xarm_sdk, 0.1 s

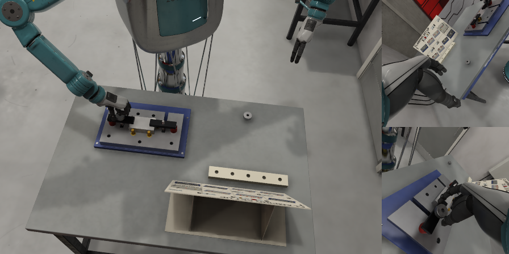R 263 -335 108, 0 0 -100, 48 88 0, 16, tips -4 25 125, 33 68 126, 7 45 71. L 374 369 259, 1 1 -100, -63 77 0, 83, tips 15 2 125, 21 -95 126, 4 -96 125. Base. Camera 1033 -456 1180, -47 27 -84, 44 90 4
right.set_servo_cartesian([262.7, -334.5, 107.9, 180.0, -0.1, 151.6])
right.set_gripper_position(143)
right.move_thumb(-3.7, 24.9, 125.0)
right.move_index(32.8, 67.7, 125.8)
right.move_middle(6.6, 44.5, 70.5)
left.set_servo_cartesian([374.1, 369.4, 259.0, 180.0, 0.8, -140.7])
left.set_gripper_position(732)
left.move_thumb(14.7, 2.1, 124.5)
left.move_index(21.3, -95.5, 125.6)
left.move_middle(4.0, -95.8, 125.2)
base.move(0.0, 0.0, 0.0)

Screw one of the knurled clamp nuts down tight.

right.set_servo_cartesian([262.8, -334.5, 107.8, 180.0, -0.1, 151.6])
right.set_gripper_position(19)
right.move_thumb(-0.7, 35.9, 125.0)
right.move_index(30.9, 57.7, 124.8)
right.move_middle(6.5, 44.5, 70.2)
left.set_servo_cartesian([373.9, 369.6, 259.1, 180.0, 0.8, -140.7])
left.set_gripper_position(729)
left.move_thumb(14.8, 2.1, 124.6)
left.move_middle(4.0, -95.6, 125.2)
